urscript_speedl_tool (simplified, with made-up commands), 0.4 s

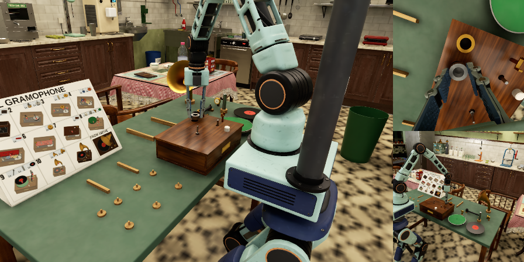R 8 399 1041, 0 100 0, 100 0 5, 36. Base. Camera 530, 1 42 91, 100 -3 0

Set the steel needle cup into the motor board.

speedl(in_tool([0.002, -0.005, 0.007, 0.00, 0.00, 0.00]), a=5)
rq_move(203)
set_base([0.000, 0.000, 0.000])
